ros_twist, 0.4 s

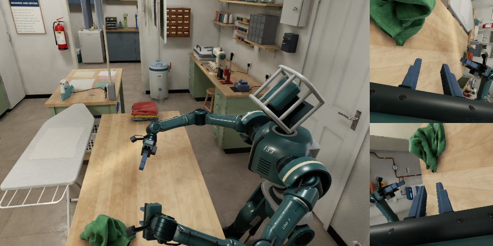R 634 -140 1057, 33 78 -53, 10 -58 -81, 20. L 638 160 1057, 32 -78 -54, -12 -60 79, 37. Base. Camera 622 845 1790, -17 -87 -46, -98 18 2

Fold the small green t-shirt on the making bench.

right_twist: {linear: {x: -0.006, y: -0.009, z: 0.001}, angular: {x: -0.03, y: -0.12, z: 0.07}}
right_gripper: {position: 0.020}
left_twist: {linear: {x: 0.002, y: 0.021, z: -0.011}, angular: {x: 0.28, y: -0.31, z: -0.24}}
left_gripper: {position: 0.040}
cmd_vel: {linear: {x: 0.000, y: 0.000}, angular: {z: 0.000}}
